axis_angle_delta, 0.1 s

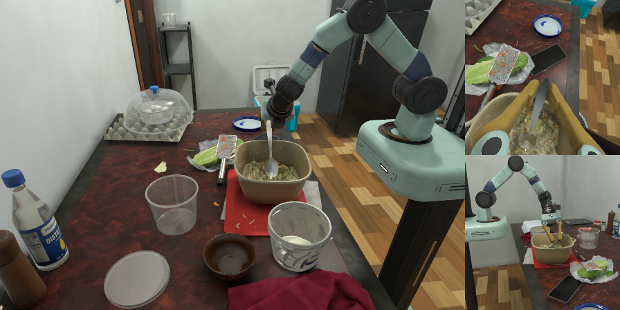R 347 -206 903, 4 -67 -74, -100 3 -8, 14. Camera 534 583 1281, -8 -85 -51, -100 10 -1

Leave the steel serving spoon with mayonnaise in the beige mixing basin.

position: -0.2 -0.6 -2.2; rotation: 0.97 -0.09 -0.21 3.5; gripper: 0.0
